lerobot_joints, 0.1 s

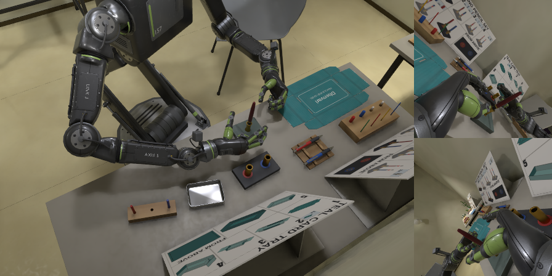R joints 44 53 -69 94 5 26 145, 493 -90 852, -14 99 0, 99 14 0, 96, tips 22 -8 124, 23 104 125, 6 105 125, -10 41 68, -22 40 63. L joints 10 23 -19 99 99 -33 19, 490 43 824, 0 -100 0, -100 0 0, 24, tips 15 -27 124, 24 -66 125, 6 -67 125, -9 -40 66, -21 -39 59. Torso joints 307. Base. Camera 714 -633 1640, -31 45 -84, 80 60 3
{"right_j1.pos": 43.9, "right_j2.pos": 53.0, "right_j3.pos": -68.7, "right_j4.pos": 93.9, "right_j5.pos": 4.6, "right_j6.pos": 26.2, "right_j7.pos": 144.8, "right_grip.pos": 100, "right_thumb_x.pos": 21.5, "right_thumb_y.pos": -8.0, "right_thumb_z.pos": 124.5, "right_index_x.pos": 23.4, "right_index_y.pos": 104.3, "right_index_z.pos": 124.8, "right_middle_x.pos": 6.3, "right_middle_y.pos": 104.5, "right_middle_z.pos": 124.8, "right_ring_x.pos": -10.4, "right_ring_y.pos": 41.0, "right_ring_z.pos": 68.5, "right_little_x.pos": -21.7, "right_little_y.pos": 39.7, "right_little_z.pos": 63.1, "left_j1.pos": 9.9, "left_j2.pos": 22.6, "left_j3.pos": -19.0, "left_j4.pos": 98.6, "left_j5.pos": 99.0, "left_j6.pos": -33.0, "left_j7.pos": 18.8, "left_grip.pos": 25, "left_thumb_x.pos": 15.2, "left_thumb_y.pos": -27.2, "left_thumb_z.pos": 124.0, "left_index_x.pos": 23.8, "left_index_y.pos": -66.0, "left_index_z.pos": 125.3, "left_middle_x.pos": 6.3, "left_middle_y.pos": -66.7, "left_middle_z.pos": 125.2, "left_ring_x.pos": -9.5, "left_ring_y.pos": -40.5, "left_ring_z.pos": 65.8, "left_little_x.pos": -21.2, "left_little_y.pos": -39.4, "left_little_z.pos": 59.5, "t1.pos": 306.9, "forward.pos": 0.0, "left.pos": 0.0, "turn_left.pos": 0.0}

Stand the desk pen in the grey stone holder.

{"right_j1.pos": 43.9, "right_j2.pos": 53.0, "right_j3.pos": -68.7, "right_j4.pos": 93.8, "right_j5.pos": 4.6, "right_j6.pos": 26.2, "right_j7.pos": 144.8, "right_grip.pos": 100, "right_thumb_x.pos": 15.2, "right_thumb_y.pos": -12.4, "right_thumb_z.pos": 123.0, "right_index_x.pos": 23.5, "right_index_y.pos": 106.5, "right_index_z.pos": 124.3, "right_middle_x.pos": 6.6, "right_middle_y.pos": 106.4, "right_middle_z.pos": 125.5, "right_ring_x.pos": -9.7, "right_ring_y.pos": 40.7, "right_ring_z.pos": 66.1, "right_little_x.pos": -19.7, "right_little_y.pos": 39.7, "right_little_z.pos": 60.0, "left_j1.pos": 9.9, "left_j2.pos": 22.6, "left_j3.pos": -19.0, "left_j4.pos": 98.6, "left_j5.pos": 99.0, "left_j6.pos": -33.0, "left_j7.pos": 18.8, "left_grip.pos": 25, "left_thumb_x.pos": 15.1, "left_thumb_y.pos": -27.7, "left_thumb_z.pos": 124.1, "left_index_x.pos": 23.8, "left_index_y.pos": -66.7, "left_index_z.pos": 125.3, "left_middle_x.pos": 6.2, "left_middle_y.pos": -66.1, "left_middle_z.pos": 125.1, "left_ring_x.pos": -9.5, "left_ring_y.pos": -40.5, "left_ring_z.pos": 65.8, "left_little_x.pos": -21.0, "left_little_y.pos": -39.5, "left_little_z.pos": 59.5, "t1.pos": 306.9, "forward.pos": 0.0, "left.pos": 0.0, "turn_left.pos": 0.0}
